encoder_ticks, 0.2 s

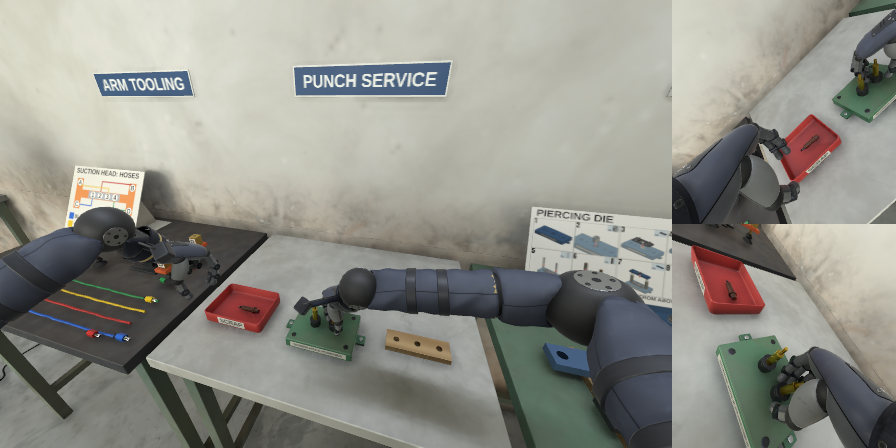R joints 91 17 -102 94 -124 59 -114, 571 36 46, -1 -1 -100, 92 39 -1, 29, tips 15 24 125, 22 68 125, 3 69 126, -13 67 122, -27 69 109. L joints 68 69 -53 102 80 -71 8, 556 341 164, 0 0 -100, -93 38 0, 40, tips 15 -19 124, 24 -74 125, 6 -75 126, -10 -40 66, -21 -39 60. Torso joints 655. Base. Camera 141 5 546, 89 5 -46, 6 -100 0
3085,2247,882,3115,642,2723,751,29,15,24,125,22,68,125,3,69,126,-13,67,122,-27,69,109,2821,2829,1448,3213,2960,1237,2144,40,15,-19,124,24,-74,125,6,-75,126,-10,-40,66,-21,-39,60,655,0,0,2048

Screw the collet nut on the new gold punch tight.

3097,2279,856,3087,779,2561,459,29,14,25,125,22,67,125,3,69,126,-13,69,122,-27,71,109,2818,2832,1442,3215,2959,1246,2144,40,15,-20,124,24,-74,125,6,-74,126,-10,-41,65,-21,-39,59,660,0,0,2048
